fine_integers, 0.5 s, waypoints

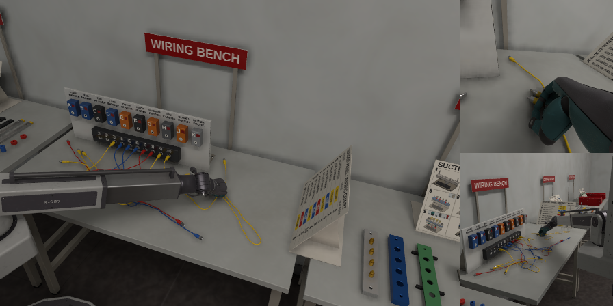R 791 -303 -2, 17 40 -90, 93 -38 1, 0, tips 17 40 106, 21 49 101, 6 36 86, -9 31 79, -18 32 70. Base. Camera -146 -984 1047, 68 44 -58, 58 -81 6
79076,-30290,-171,-23590,-15927,-5521,0,1717,3966,10564,2061,4946,10088,638,3598,8629,-883,3136,7867,-1820,3224,7031,0,0,0

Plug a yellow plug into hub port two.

79182,-30235,1485,-23502,-15880,-5423,0,1767,4285,10326,2091,4674,10014,640,3557,8492,-883,3086,7618,-1751,3240,6962,9,-9,1
